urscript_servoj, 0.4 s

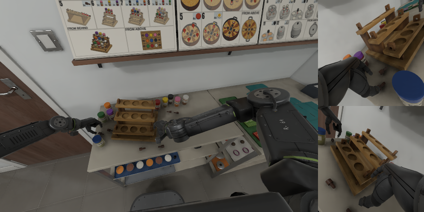R joints 85 38 -117 128 22 -58 102, 421 -31 96, 0 21 -98, 95 30 6, 40, tips 13 3 104, 13 76 105, 6 36 60, -8 34 52, -18 33 46. L joints 71 69 -101 89 119 -27 -32, 510 321 54, -7 -22 -97, -86 51 -5, 20, tips 12 -17 105, 12 -63 106, 5 -37 59, -9 -34 52, -18 -34 47. Torso joints 730. Base. Camera 133 -8 620, 68 -8 -73, -11 -99 0
servoj([1.4814, 0.6650, -2.0360, 2.2297, 0.3841, -1.0054, 1.7814]) # right
rq_move(128) # right
set_thumb([0.013, 0.003, 0.104]) # right
set_index([0.013, 0.076, 0.105]) # right
set_middle([0.006, 0.036, 0.060]) # right
set_ring([-0.008, 0.034, 0.052]) # right
set_little([-0.018, 0.033, 0.046]) # right
servoj([1.2404, 1.2102, -1.7558, 1.5546, 2.0831, -0.4736, -0.5646]) # left
rq_move(190) # left
set_thumb([0.012, -0.017, 0.105]) # left
set_index([0.012, -0.063, 0.106]) # left
set_middle([0.005, -0.037, 0.059]) # left
set_ring([-0.009, -0.034, 0.052]) # left
set_little([-0.018, -0.034, 0.047]) # left
set_torso([0.730])
set_base([0.000, 0.000, 0.0000])

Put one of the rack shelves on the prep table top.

servoj([1.6807, 0.5184, -2.0699, 2.0592, 0.5812, -0.8087, 1.4512]) # right
rq_move(64) # right
set_thumb([0.013, -0.010, 0.103]) # right
set_index([0.013, 0.089, 0.104]) # right
set_middle([0.005, 0.037, 0.062]) # right
set_ring([-0.008, 0.034, 0.055]) # right
set_little([-0.018, 0.032, 0.050]) # right
servoj([1.2319, 1.2033, -1.6612, 1.5441, 2.1456, -0.6105, -0.9000]) # left
set_thumb([0.012, -0.016, 0.105]) # left
set_middle([0.005, -0.037, 0.062]) # left
set_ring([-0.009, -0.034, 0.054]) # left
set_little([-0.018, -0.034, 0.048]) # left
set_torso([0.731])
set_base([0.000, 0.000, 0.0001])
